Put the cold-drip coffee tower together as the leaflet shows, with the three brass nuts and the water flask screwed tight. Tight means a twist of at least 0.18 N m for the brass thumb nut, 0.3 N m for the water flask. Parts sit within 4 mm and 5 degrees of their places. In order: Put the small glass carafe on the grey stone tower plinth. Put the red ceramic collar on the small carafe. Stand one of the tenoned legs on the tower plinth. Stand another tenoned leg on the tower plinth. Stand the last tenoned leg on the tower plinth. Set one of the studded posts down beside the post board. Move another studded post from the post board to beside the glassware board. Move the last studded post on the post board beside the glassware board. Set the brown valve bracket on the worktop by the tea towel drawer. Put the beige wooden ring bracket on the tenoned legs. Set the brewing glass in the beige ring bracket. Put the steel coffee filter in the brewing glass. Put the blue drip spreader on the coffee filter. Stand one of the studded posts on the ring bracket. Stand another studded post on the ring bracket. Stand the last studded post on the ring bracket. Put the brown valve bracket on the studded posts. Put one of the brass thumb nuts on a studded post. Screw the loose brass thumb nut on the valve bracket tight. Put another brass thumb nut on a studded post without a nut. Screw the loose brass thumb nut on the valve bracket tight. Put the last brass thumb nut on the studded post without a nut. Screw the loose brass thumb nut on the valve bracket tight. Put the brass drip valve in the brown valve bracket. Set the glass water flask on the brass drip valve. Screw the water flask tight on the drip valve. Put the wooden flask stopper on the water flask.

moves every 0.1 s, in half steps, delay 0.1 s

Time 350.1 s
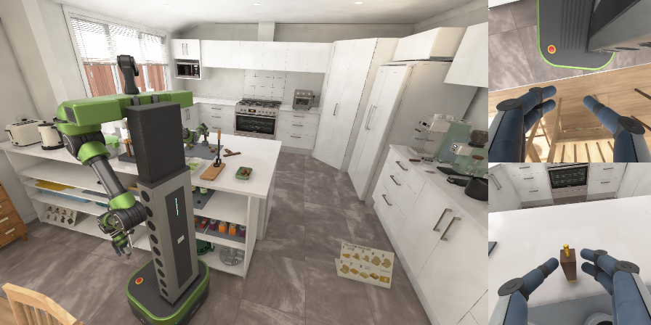C526 R408670761524557578596500471031t500476645i512524646m488524646e399632626 L340748450500600499585500447040t500529645i512472646m488472646e383647415

Rt500505500i500495500m500495500
Rt500505500i500495500m500495500
Rt500505500i500495500m500495500
Rt500505500i500495500m500495500
Rt500499500i500499500m500495500
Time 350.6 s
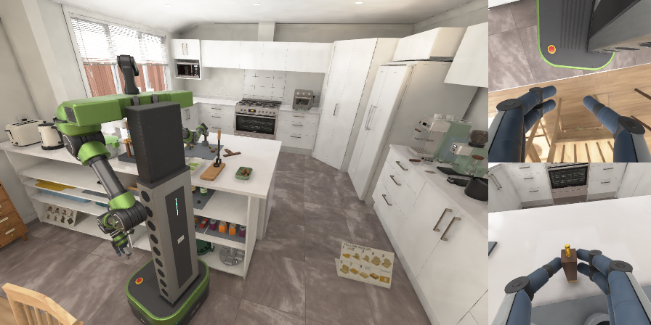C526 R408670761524557578596500471018t500482646i512517647m488517647e399632626 L340748450500600499585500447040t500529645i512472646m488472646e383647415

Rt500506497i500495498m500496498
Rt500519492i500487495m500488495
Rt500529485i500479491m500480491
R499494497t500529483i500477489m500477489
R499478497t500528484i500476489m500476489
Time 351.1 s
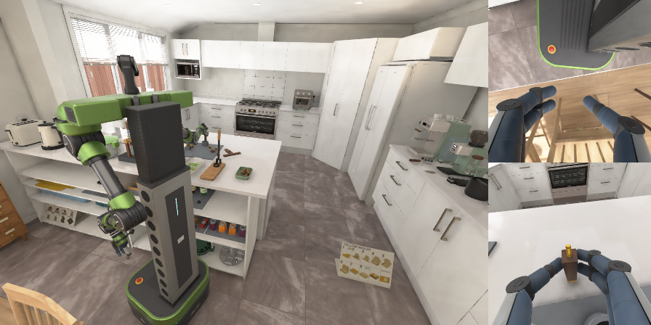C526 R408670761524557578596500471014t500485644i512516646m488516646e399632626 L340748450500600499585500447040t500529645i512472646m488472646e383647415

R499460497t500527485
R499448497
R499444497
R499458497
hold
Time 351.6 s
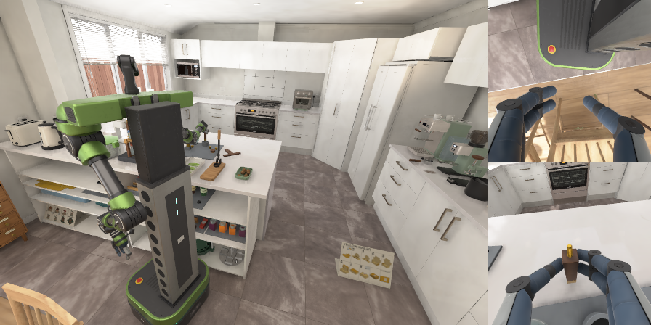C526 R408663761524557578596500471013t500486644i512516646m488516646e399633626 L340748450500600499585500447040t500529645i512472646m488472646e383647415

hold
hold
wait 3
R497496497
hold
hold
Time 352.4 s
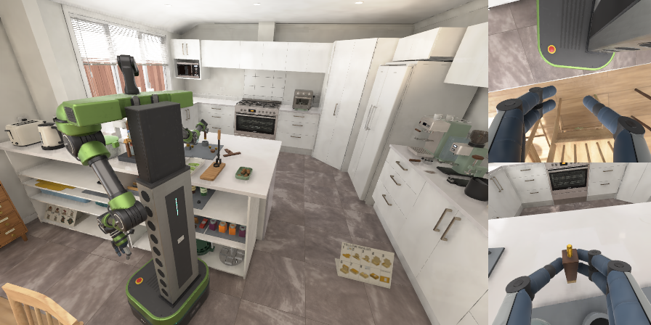C526 R408661761524557578596500471013t500486644i512516646m488516646e399632626 L340748450500600499585500447040t500529645i512472646m488472646e383647415

R500496496
hold
hold
hold
R492468493500498500500t500526486i500475488m500475488
R482436486500496500500
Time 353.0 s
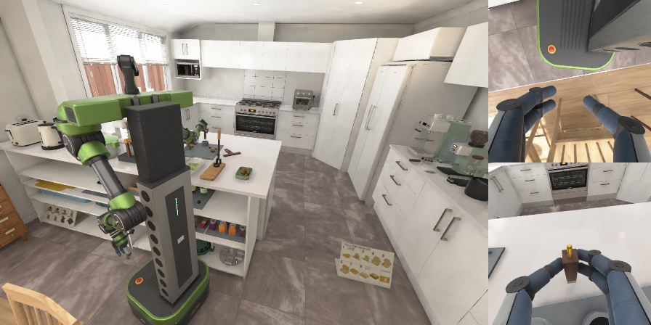C526 R408661761524557578596500471013t500486644i512516646m488516646e399633626 L340748450500600499585500447040t500529645i512472646m488472646e383647415

R462406472
R443392458
R425388449
R413388442
R405394437
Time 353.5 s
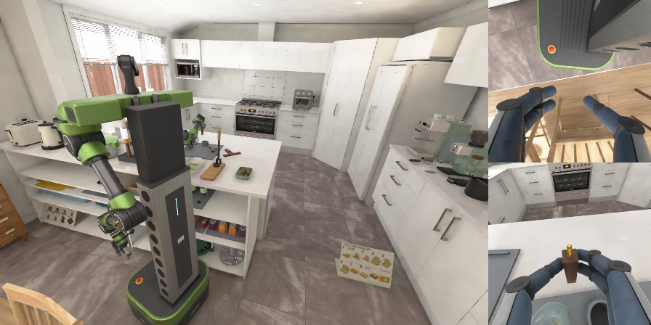C526 R400646756522557579596500473013t500486644i512516646m488516646e396636624 L340748450500600499585500447040t500529645i512472646m488472646e383647415

R398400432
R395408428500502500500
R395414424
R393418421500504500500
R393422421
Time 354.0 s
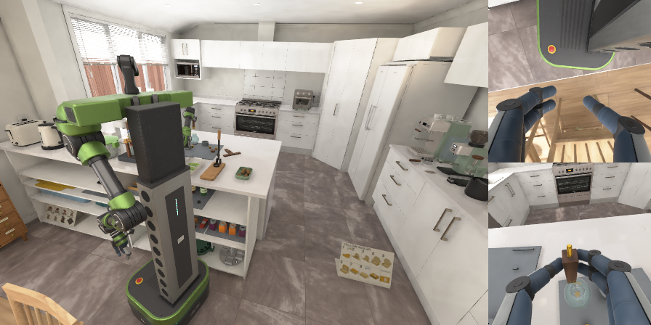C526 R381627743523557579596500472013t500486644i512516646m488516646e387640621 L339748450500600499585500447040t500529645i512472646m488472646e383647415

R391424422
R389428422498502499500
R389432415498504499500
R391434412
R390434409
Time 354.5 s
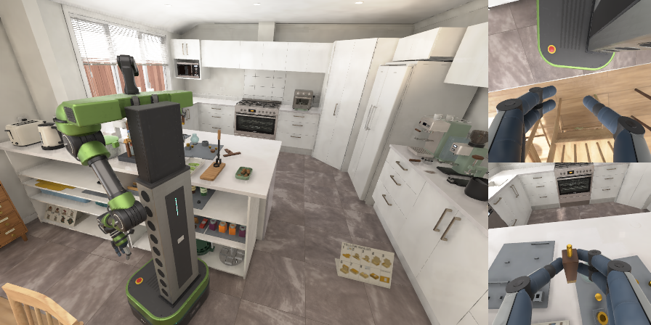C526 R360613729524558578596500471013t500486644i512516646m488516646e375641620 L339748450500600499585500447040t500529645i512472646m488472646e383647415

R390436409500502500500t500525487
R390438407500502500500
R391442405
R390444403
R388448402500502500500
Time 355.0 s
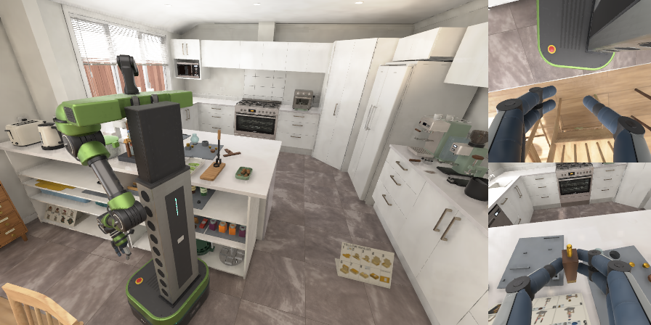C526 R338601712526558578595499469013t500485644i512516646m488516646e360639617 L339748450500600499585500447040t500529645i512472646m488472646e383647415

R389454400
R390460398
R391462395
R394466392
R395468390
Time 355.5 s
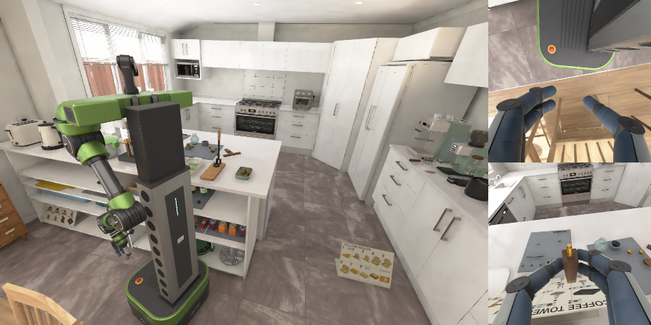C526 R316593693526558577595499468013t500485644i512516646m488516646e343635610 L339748450500600499585500447040t500529645i512472646m488472646e383647415

R398474389498500499500
R401480386
R406490385
R407498382500498500500
R410506380
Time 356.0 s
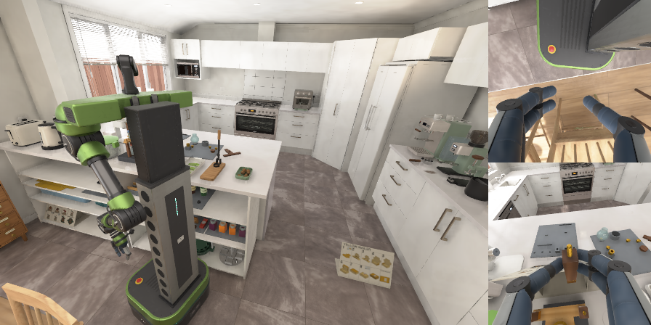C526 R296588672526558577595499468013t500485644i512516646m488516646e328632599 L339748450500600499585500447040t500529645i512472646m488472646e383647415

R415518378500498500500
R419534378498498499500
R429554380 L500500500
R440574386
R454592400
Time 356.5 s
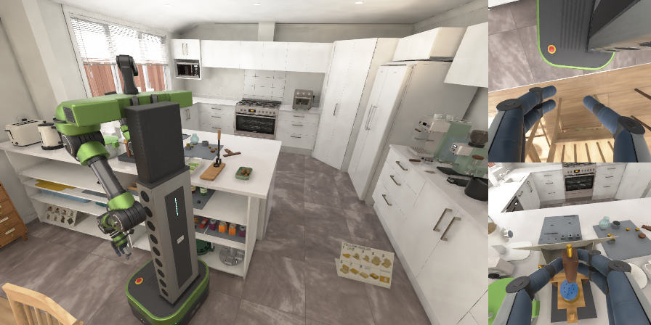C526 R279593649525558577595498470013t500485644i512516646m488516646e319635582 L339748450500600499585500447040t500529645i512472646m488472646e383647415

R467602420
R483596446t500525488i500474487m500474487
R491580468
R497556486500502500500
R498536493
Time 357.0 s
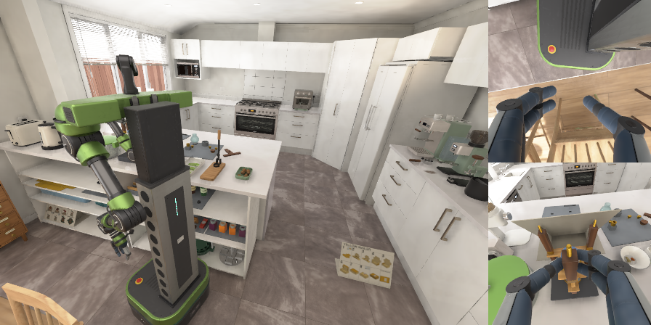C526 R271611634526558577595498470013t500485644i512516646m488516646e324646570 L339748450500600500585500447040t500529645i512472646m488472646e383647415

R501522496
R501510496
hold
R503500499
hold
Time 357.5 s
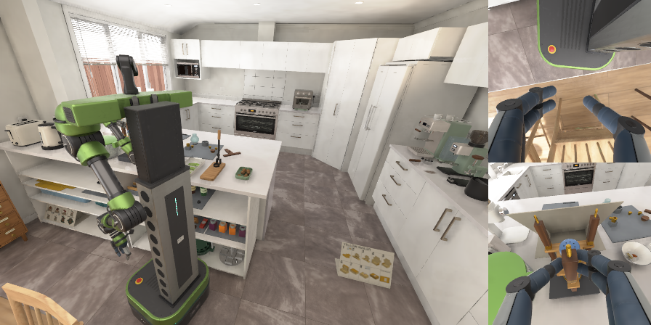C526 R271616633526558577595498469013t500485644i512516646m488516646e326649568 L339748450500600500585500447040t500529645i512472646m488472646e383647415

hold
hold
hold
R504500501
R506500502
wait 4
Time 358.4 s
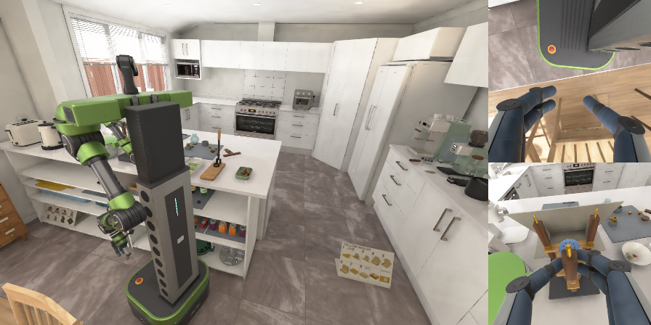C526 R271616634526558577595498469013t500485644i512516646m488516646e327649568 L339748450500600500585500447040t500529645i512472646m488472646e383647415

R503508497501502498500
R505518498501504496500
R505522498
R504520500
R504518500
R503516499
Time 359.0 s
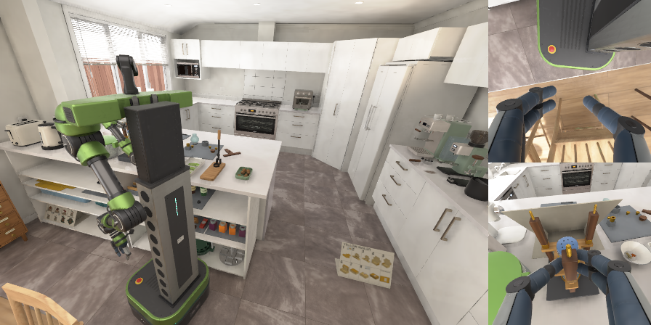C526 R272619634528557577594497467013t500485644i512516646m488516646e328650568 L339748450500600500585500447040t500529645i512472646m488472646e383647415

R503512499
hold
hold
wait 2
R502506501
R502516501
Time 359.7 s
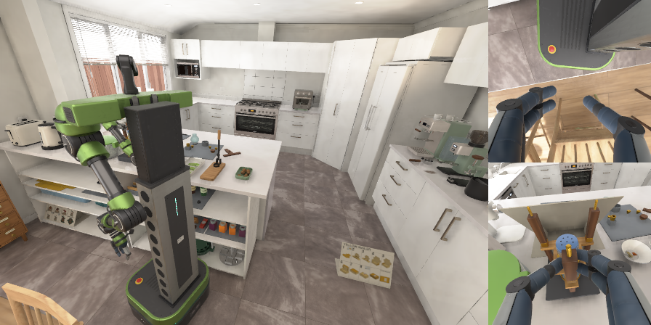C526 R272622634528557577594497467013t500485644i512516646m488515646e329651567 L339748450500600500585500447040t500529645i512472646m488472646e383647415

R502522501
R502522501
hold
hold
R503504499
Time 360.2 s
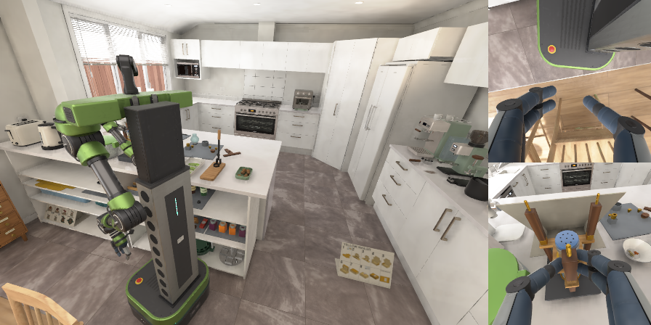C526 R272625634529557577594497467013t500485644i512516646m488515646e331653567 L339748450500600500585500447040t500529645i512472646m488472646e383647415

hold
hold
Rt500513495i500487495m500486495
Rt500500501i500499500m500499500
Rt500499500i500501500m500501500
Rt500498500i500503500m500503500
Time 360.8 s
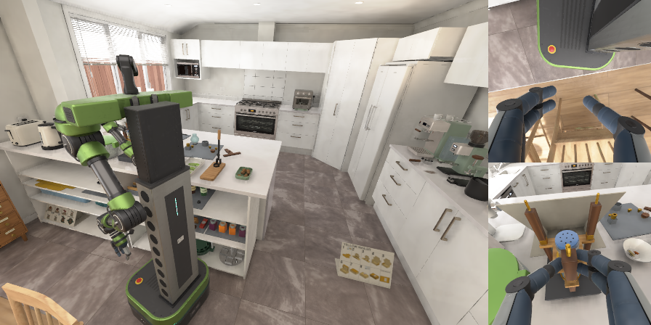C526 R272625634528557577594497467015t500484645i512516646m488516646e331653567 L339748450500600500585500447040t500529645i512472646m488472646e383647415

Rt500497499i500504500m500504500
Rt500492500i500508500m500508500
Rt500488500i500511500m500511500
hold
Rt500494500
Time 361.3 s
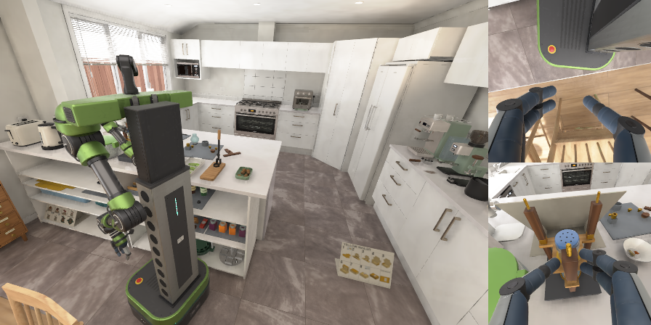C526 R272626634529557577594497467032t500475645i512525646m488524646e331653567 L339748450500600500585500447040t500529645i512472646m488472646e383647415

hold
R503486499
R504466501
R502444501
R503430499
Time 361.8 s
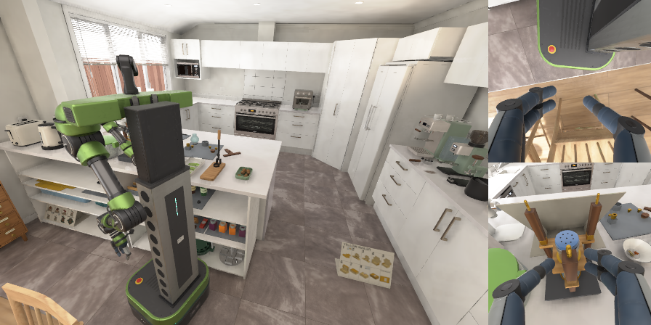C526 R272624634528557577594497467043t500469645i512530646m488530646e330652567 L339748450500600500585500447040t500529645i512472646m488472646e383647415

R503426499
R504432500
R504446500
R504466500
hold
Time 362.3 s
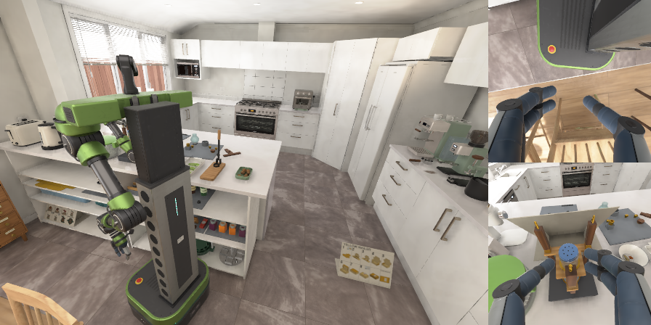C526 R272611634528557577594497467043t500469645i512530646m488530646e324646569 L339748450500600500585500447040t500529645i512472646m488472646e383647415

hold
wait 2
R502498501
R502490501e499490502 L503490499e500492500
R502474501e499474502 L503474499e500476500
R503454499e497456501 L503454499e501458498
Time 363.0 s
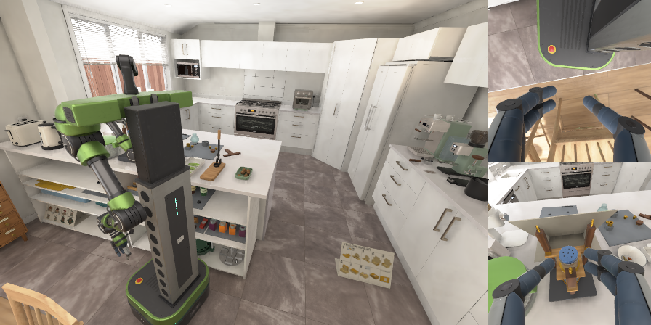C526 R272609634529557577594497467043t500469645i512530646m488530646e323645569 L339748450500600500585500447040t500529645i512472646m488472646e383647415

R503436499e495442502 L502438501e503444497
R503430499e493436502 L502432501e503440497
R503436499e497438501 L502438501e501442498
R503440499e500442500 L501442498e500442500
R503442499e500442500 L500444500e499442502
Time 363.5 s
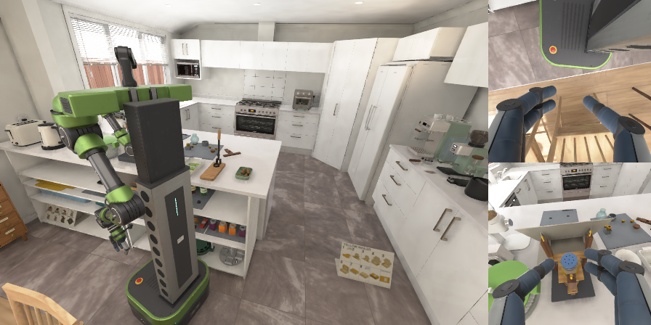C526 R272598634528557577594497467043t500469645i512530646m488530646e322635570 L339737450500600500585500447040t500529645i512472646m488472646e384637415

R503448499e504446500 L500448500e497444503
R504462500e507458498 L502462501e497456503
L503480499
hold
hold
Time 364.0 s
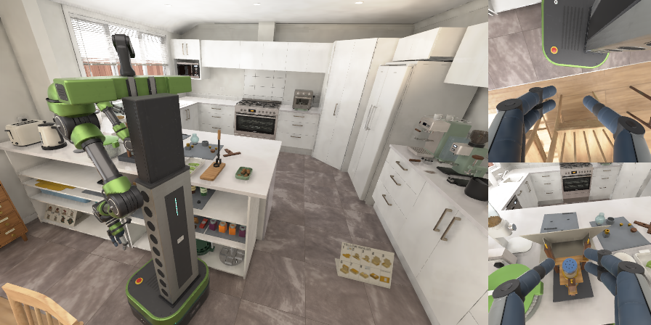C526 R272590634528557577594497467043t500469645i512530646m488530646e323625569 L339728450500600500585500447040t500529645i512472646m488472646e383627415

hold
R514502529499504497500t500494500i500506500m500506500
R527506562499506497500
R542510596497508497500m500505500
R551512617497508497500
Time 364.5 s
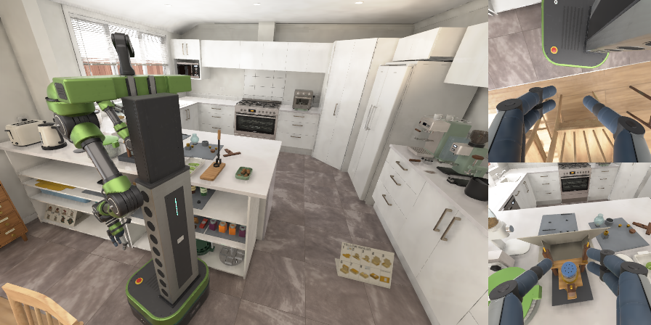C526 R274590639531557576594496465053t500464645i512534646m488534646e323625571 L339728449500600500585500447040t500529645i512472646m488472646e383627415

R557512628497508497500
R562512632498506495500
R562514636496504494500
R562514638496502494500
R563516641495500496500
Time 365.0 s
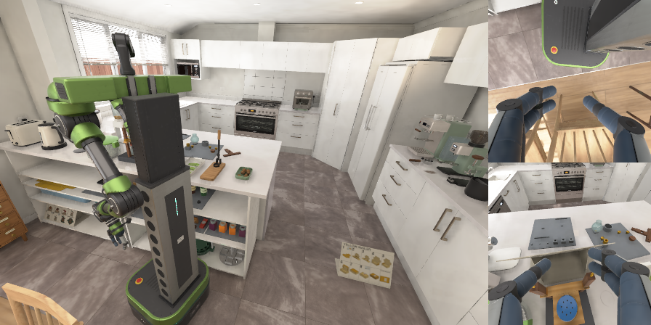C526 R285593664536558573592491461055t500463645i512535646m488535646e328624584 L339728450500600500585500447040t500529645i512472646m488472646e384627415

R566516642495496496500
R572518640493494495500
R575520637493490495500
R574524633491486494500
R573528630491482494500
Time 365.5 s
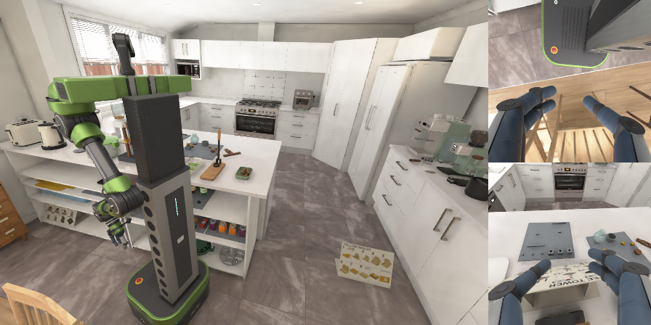C526 R298597692536560571592486464055t500463645i512535646m488535646e336621599 L339728450500600500585500447040t500529645i512472646m488472646e384627415

R572532629490478494500
R573536630490474494500
R577540627488470493500
R581544620486464492500
R584546613484458492500
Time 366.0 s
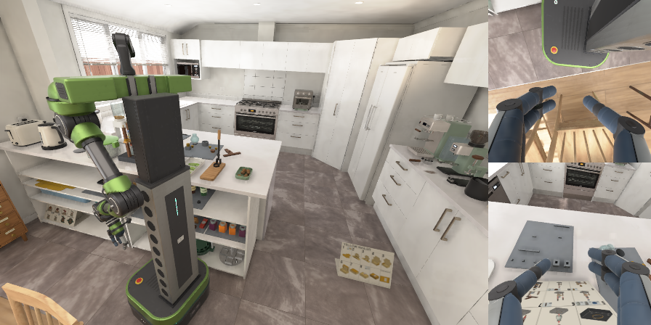C526 R312604717528564572596479480055t500463645i512535646m488535646e347616613 L339728450500600499585500447040t500529645i512472646m488472646e384627415

R586550603482454491500
R587548590483452489500
R586548575485450488500
R586548560485450488500
R583550546486450486500
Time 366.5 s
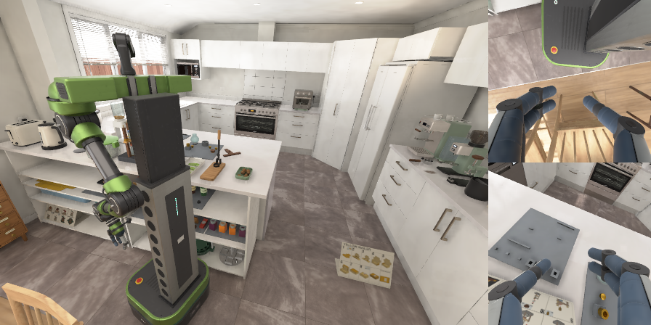C526 R328615736512570570595471513055t500463645i512535646m488535646e361609625 L339728450500600499585500447040t500529645i512472646m488472646e384627415

R581550534486450486500
R578548525489450485500
R579548518489450485500
R579550512490450483500
R582550504491450484500
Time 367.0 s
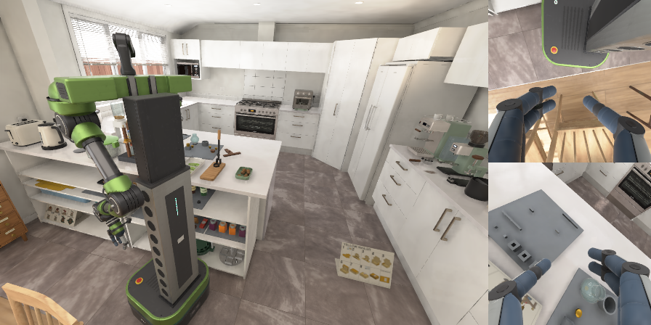C526 R343625743496576565582465546055t500463645i512535646m488535646e373601632 L339728450500600499585500447040t500529645i512472646m488472646e384627415

R583550496491450484500
R585546491494450483500
R584544484494450483500
R583542479497448481500
R585542475497448481500
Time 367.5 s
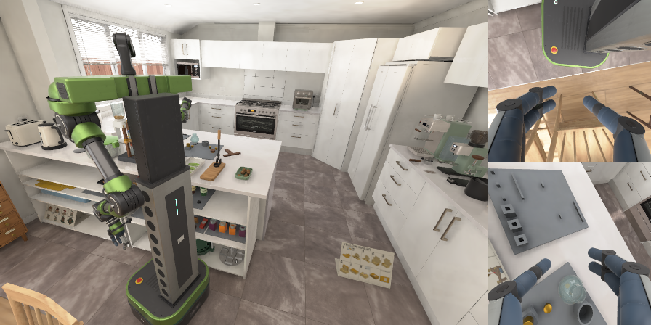C526 R359635743484580558557459571055t500463645i512535646m488535646e382594637 L339728450500600499585500447040t500529645i512472646m488472646e384627416

R588542472498448482500
R592542470498450482500
R593542466498450484500
R592540463500450485500
R593540461500448485500
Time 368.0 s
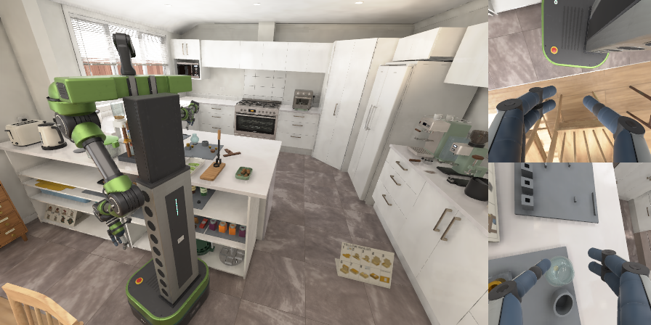C526 R376644737475583550524455586055t500463645i512535646m488535646e390590638 L339728450500600499585500447040t500529645i512472646m488472646e384627416

R593540459502448484500
R595538460501448486500
R599536457503448486500
R599534455503448486500
R601534452503448486500
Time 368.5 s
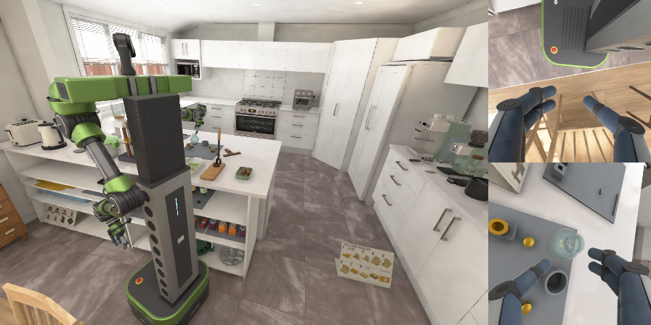C526 R394652730467585541489453588055t500463645i512535646m488535646e399591637 L339728450500600499585500447040t500529645i512472646m488472646e384627416

R602532450503448486500
R602530448503448488500
R605528447503448488500
R605526447503448488500
R605524447503448488500
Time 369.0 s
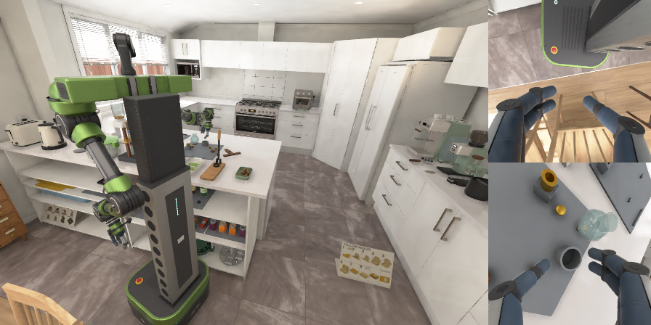C526 R414658721461587530456454577055t500463645i512535646m488535646e407597633 L340728450500600499585500447040t500529645i512472646m488472646e384627416

R604524449501448487500
R603522452501448487500
R601520456501448487500
R600518458501448487500
R599516457501448486500
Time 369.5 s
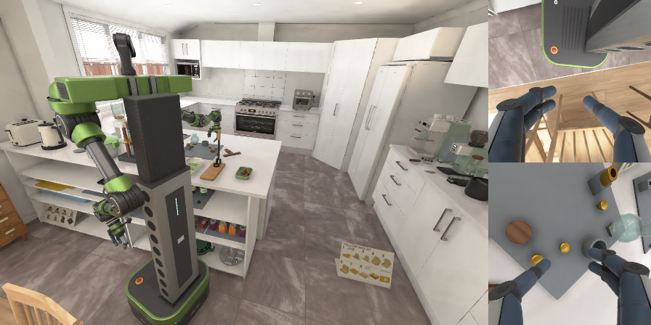C526 R434663711459590517429458556055t500463645i512535646m488535646e415599630 L340728450500600499585500447040t500529645i512472646m488472646e384627416

R596516458501448486500
R593516459501448486500
R590514462502448484500
R587514464502448484500
R582514466503448482500
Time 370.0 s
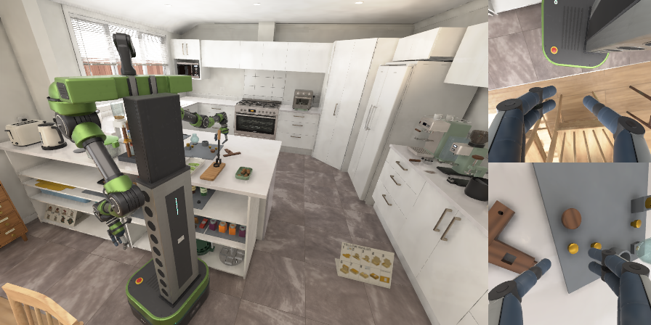C526 R453667703464593504410465527055t500463645i512535646m488535646e422600627 L340728450500600499585500447040t500529645i512472646m488472646e384627416

R575514469503452482500
R552510477501466486500
hold
R511500494500492496500
hold
